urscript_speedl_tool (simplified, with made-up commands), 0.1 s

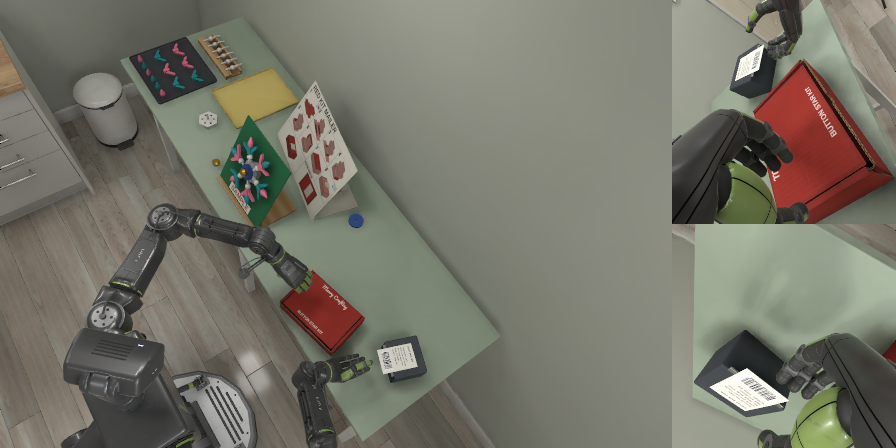R 240 1478 304, 94 0 35, 0 100 0, 46, tips 15 17 124, 21 79 126, 4 78 125, -12 78 122, -28 79 109. L 6 1439 548, 14 98 16, -76 0 65, 39, tips 15 -20 124, 21 -74 125, 4 -74 125, -13 -75 122, -27 -77 109. Base. Camera 2444, 9 88 47, 100 -10 0

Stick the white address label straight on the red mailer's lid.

right: speedl(in_tool([0.001, 0.066, 0.038, 0.00, 0.00, 0.00]), a=5)
right: rq_move(141)
right: set_thumb([0.000, -0.016, -0.009])
right: set_index([0.000, 0.023, -0.007])
right: set_middle([0.000, 0.036, 0.000])
right: set_ring([0.000, 0.000, 0.000])
right: set_little([0.000, 0.000, 0.000])
left: speedl(in_tool([0.000, 0.000, 0.000, 0.00, 0.00, 0.00]), a=5)
left: rq_move(150)
left: set_thumb([0.000, 0.000, 0.000])
left: set_index([0.000, 0.000, 0.000])
left: set_middle([0.000, 0.000, 0.000])
left: set_ring([0.000, 0.000, 0.000])
left: set_little([0.000, 0.000, 0.000])
set_base([0.000, 0.000, 0.00])
